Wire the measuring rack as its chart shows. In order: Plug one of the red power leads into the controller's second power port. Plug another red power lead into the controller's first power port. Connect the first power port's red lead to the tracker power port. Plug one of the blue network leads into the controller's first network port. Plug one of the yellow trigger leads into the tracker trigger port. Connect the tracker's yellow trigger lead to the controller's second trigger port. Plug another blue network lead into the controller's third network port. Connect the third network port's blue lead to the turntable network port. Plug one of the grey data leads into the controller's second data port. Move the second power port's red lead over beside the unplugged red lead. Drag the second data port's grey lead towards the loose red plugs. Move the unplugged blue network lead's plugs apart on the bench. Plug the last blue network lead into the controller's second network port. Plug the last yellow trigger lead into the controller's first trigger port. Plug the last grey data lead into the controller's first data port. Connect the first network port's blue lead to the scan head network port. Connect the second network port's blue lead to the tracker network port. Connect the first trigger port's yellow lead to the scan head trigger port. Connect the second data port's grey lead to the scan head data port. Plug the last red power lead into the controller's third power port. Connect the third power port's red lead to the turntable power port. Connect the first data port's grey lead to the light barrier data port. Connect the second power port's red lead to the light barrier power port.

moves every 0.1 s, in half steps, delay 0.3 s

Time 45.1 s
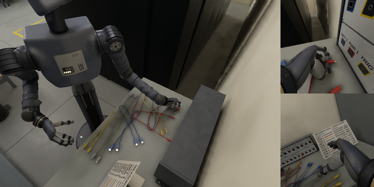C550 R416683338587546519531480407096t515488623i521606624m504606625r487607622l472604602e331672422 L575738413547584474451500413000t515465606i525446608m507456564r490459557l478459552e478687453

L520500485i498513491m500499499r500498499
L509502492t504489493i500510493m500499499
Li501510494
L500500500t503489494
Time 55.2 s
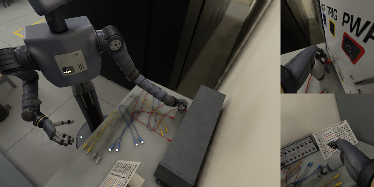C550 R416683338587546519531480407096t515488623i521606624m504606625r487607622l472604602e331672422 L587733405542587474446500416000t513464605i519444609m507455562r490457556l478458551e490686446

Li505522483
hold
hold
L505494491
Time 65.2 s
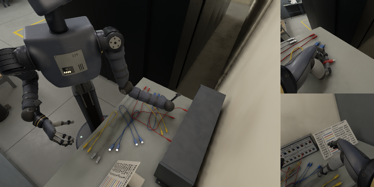C550 R416683338587546519531480407096t515488623i521606624m504606625r487607622l472604602e331672422 L557743431539587531562500422000t517465607i523444609m507456566r490460559l479461553e480689419

L499408487502550495500t504482488i500517488e464506554
L499428477503552497500t504480487i504519486r500498499l500499499e468504553
L502446469501554497500t504478485i505520484e474502552
L504462464499556498500t504476484i506522482e478498551
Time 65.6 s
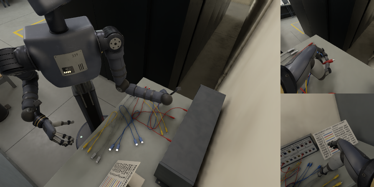C550 R416683338587546519531480407096t515488623i521606624m504606625r487607622l472604602e331672422 L558726431546585525549499413000t517465607i520445609m507456564r490459557l479460552e473690426

L505474461499554498500e484496548
L508478457498554501500t503478485i505521484r499499499e495496545
L514476451499554503500t502482488i504518487m500500499e513494547
L530470442502552506500t502484490i503516489e553488547
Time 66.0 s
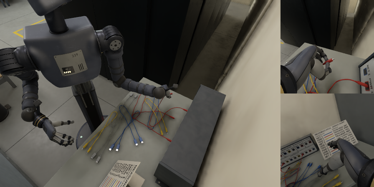C550 R416683338587546519531480407096t515488623i521606624m504606625r487607622l472604602e331672422 L558711423554584503506499400000t518465606i519445608m507455563r490458556l478458551e467691437

L546466430506548508500t502486492i503513491e580488518
L555472435507536510500t502484491i503516489e572494480
L551486450505520507500i503515489
L535494470501508502500t502487492i503513491
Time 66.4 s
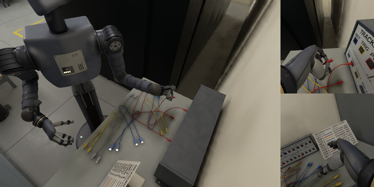C550 R416683338587546519531480407096t515488623i521606624m504606625r487607622l472604602e331672422 L560707413550585484471499404000t518465606i519445609m507455562r490457556l478458551e472689447

L517496484500504500500t501489494i502511493
L507498495
Lm500500501
Li500512492
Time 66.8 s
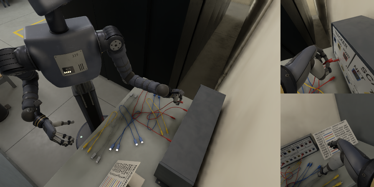C550 R416683338587546519531480407096t515488623i521606624m504606625r487607622l472604602e331672422 L571702400541588477450501413000t518465606i519445609m507455562r490457555l478458551e484688442

hold
hold
hold
hold
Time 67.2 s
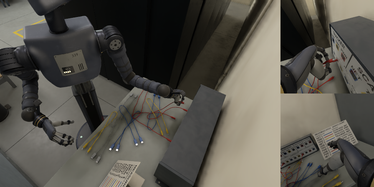C550 R416683338587546519531480407096t515488623i521606624m504606625r487607622l472604602e331672422 L572702400541588477450501414000t518465607i522445609m507455562r490457555l478458551e485688441

L517506493500502500500
L532512484500504500500
L533510481
L524504485t502487493
